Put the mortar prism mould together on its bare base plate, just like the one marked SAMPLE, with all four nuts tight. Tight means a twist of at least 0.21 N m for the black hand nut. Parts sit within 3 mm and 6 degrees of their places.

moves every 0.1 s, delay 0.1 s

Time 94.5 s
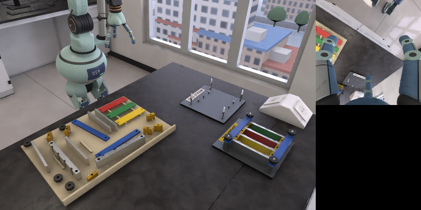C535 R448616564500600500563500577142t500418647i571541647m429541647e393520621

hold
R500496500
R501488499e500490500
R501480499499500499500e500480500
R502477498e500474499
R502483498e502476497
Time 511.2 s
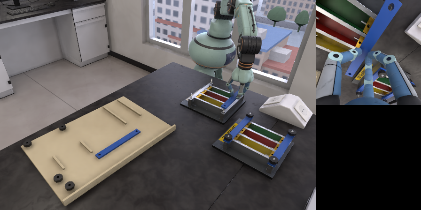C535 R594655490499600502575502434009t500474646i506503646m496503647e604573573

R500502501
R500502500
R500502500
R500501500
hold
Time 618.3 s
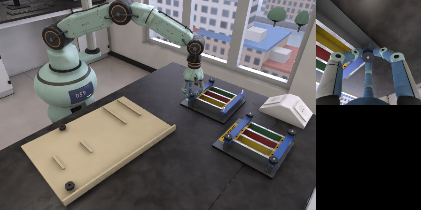C535 R542661502499600500411499546029t500476647i518510647m481511647e464567523

R500501500500504500500t500509497i493496495m507496496
R500501500500523500500t500512495i487493492m513493493
R500500500500544500500t500512495i486492493m513492493
R500500500500554500500i487493494
R500500500500555500500
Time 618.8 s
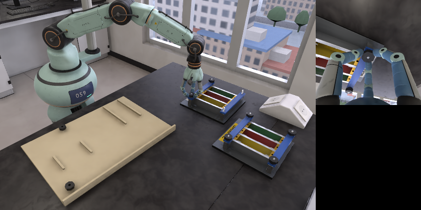C535 R542661502500600500440500580026t500479646i517510646m482511646e464567523

R499500500500555500500
R499500500500555500500m513493494
R499500500500554501500
R499500500500555501500
R499500500500556500500
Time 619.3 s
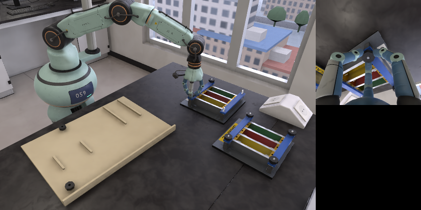C535 R542661502499600500538500592026t500479646i517510646m482511646e464567523

R499500500500555500500
R499500500501555500500
R499500501501555500500
R499500501500555500500
R499500501500555500500
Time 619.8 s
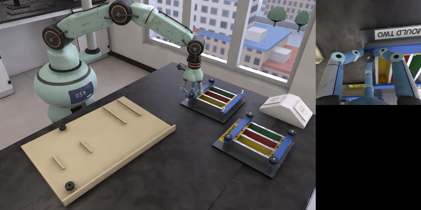C535 R542661502500600500599500513026t500480646i517511646m482511646e464567523

R499500501500554500500
R500500501500555500500
R500500501500555500500
R500500501500554500500
R500500500501555500500
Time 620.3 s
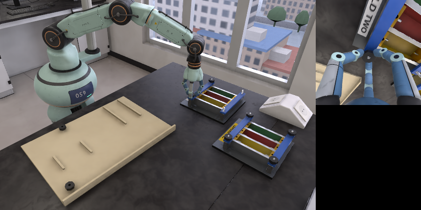C535 R542661502499600500561500421026t500480646i517511646m482512646e464567523

R500500500501555500500
R500500501500555500500
R500500501500555500500
R500500500500555500500i487494494
R500500500500555500500
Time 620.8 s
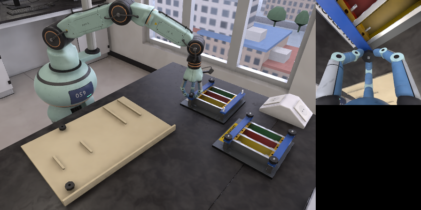C535 R542661502499600500463500407026t500480646i518511646m483512646e464568523

R500500500500555500500i486493494m513493494
R499500500500555500500
R499500500500555500500
R500500500500551500500t500508497i489495495m510495495
R500500500500532500500t500503499i496499499m503498499
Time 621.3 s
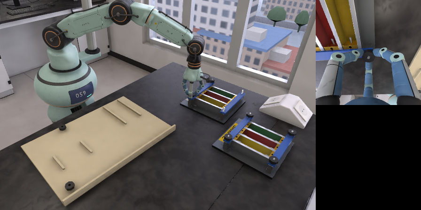C535 R542661502500600500401500485026t500479646i518510646m483511646e464567523

Rt500499500i501501500m499501500
Rt500497500i503502500m497502500
Rt500496500i504503500m496502500
R500500500500500500500t500495500i505503500m494502500
Rm496501500
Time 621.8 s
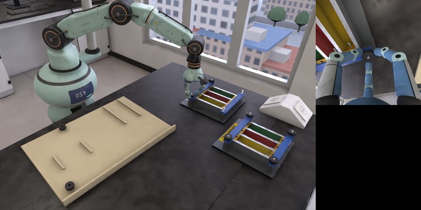C535 R542661502500600500400500503034t500475647i521513647m479513646e464567523

Ri502501500
hold
hold
R500500500500477500500
R500500500500454500500
R500500500500446500500
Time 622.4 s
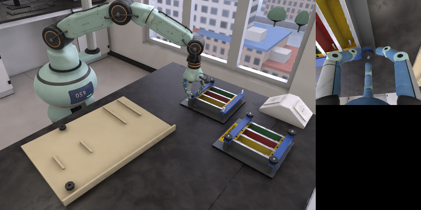C535 R542661502500600500402500480040t500472647i524514647m476514646e464567523

R500500500500445500500
R500500500500445500500
R499500500500445500500
R499500500500444500500
R500500500500446500500
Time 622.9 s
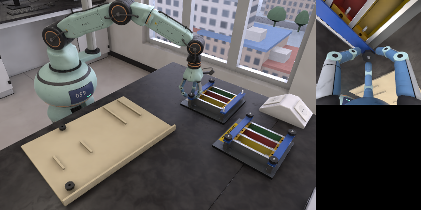C535 R542661503499600500469500405040t500472647i524514647m476514646e464567523

R501500500500446500500
R500500500500446500500
R500500500500445500500
R500500500500445500500
R500500500500445500500
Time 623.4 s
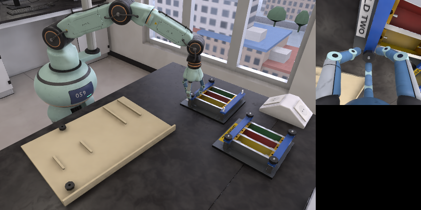C535 R542661503500600500565500424040t500472647i524514647m476514646e464567523

R500500500500445500500
R500500500500445500500
R500500500500445500500
R500500500500446500500
R500500500500445500500
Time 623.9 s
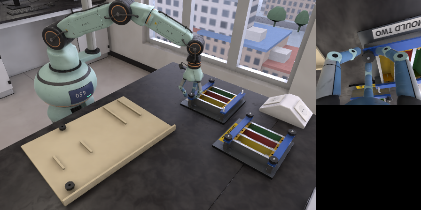C535 R542661503500600500598500519040t500472647i524514647m476514646e464567523

R500500500500445500500
R500500500500445500500
R500500500499446500500
R500500500499445500500
R500500500500445500500
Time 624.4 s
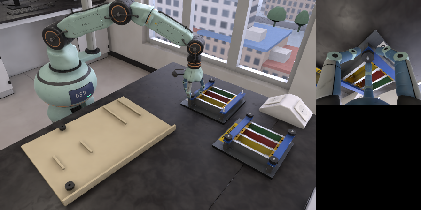C535 R542661502500600500533500594040t500472647i524514647m476514646e464567523

R500500500500445500500
R500500500500445500500
R500500500500445500500t500505500i496497500m503498500
R500500500500445500500
R500500500500449500500t500505500i495497500
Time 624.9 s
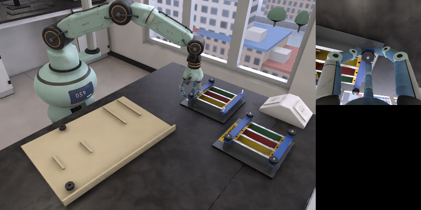C535 R542661502499600500435499576036t500475647i523513647m477513646e464568523

R500500500500469500500t500505500i495498500m503498500
R500500500500489500500t500505500i495498500m503498501
Rt500500499i499500500m503498501
Rt500499499i500499499m504498500
R500501501500504500500t500503499i498498499m501499499
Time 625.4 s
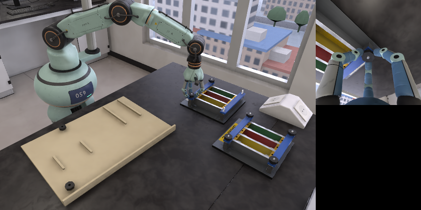C535 R542661502499600500411499546029t500477647i519512647m481511647e464568523

R500500500500524500500t500508498i492495497m505497497
R500500500500544500500t500511497i487493495m509494496
R500500500500553500500t500511496m509493495
R500500500500554500500t500511496i487492494m510492495
R500500500500555500500t500512495i486491493m512492494
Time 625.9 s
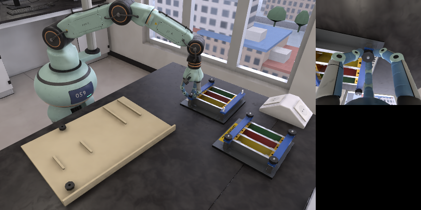C535 R542661502499600500458500591025t500479647i517511647m483511646e464568523

R499500500500555500500t500513495m512491494
R499500500500555500500
R500500500500555500500
R500500500500555500500m513491493
R499500500500555500500
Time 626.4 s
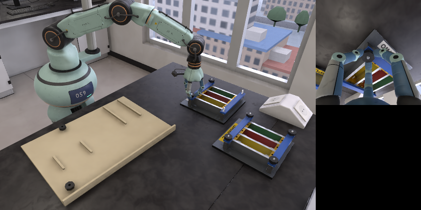C535 R542661502500600500557500582025t500479647i517511647m482511646e464567523

R499500500501555500500
R499500500501555500500
R499500500500555500500
R499500500500555500500
R499500500500554500500i487489492m512489493
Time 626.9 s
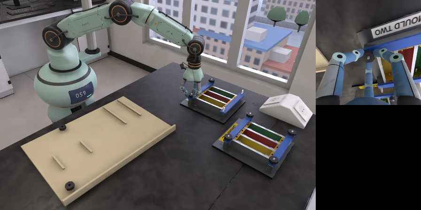C535 R542661502500600500600500492025t500480647i517512647m483511646e464567523

R499500500500555500500
R499500501500555500500
R499500501500555500500
R499500501501554500500
R499500501501555500500
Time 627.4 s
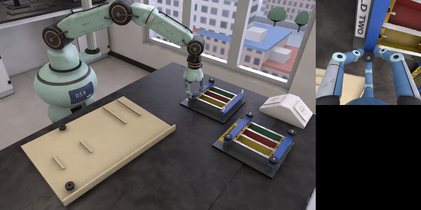C535 R542661502499600500543500410025t500480647i517512647m483511646e464567523

R499500501500555500500
R500500501500555500500
R500500501500555500500
R500500501500555500500
R500500501500555500500
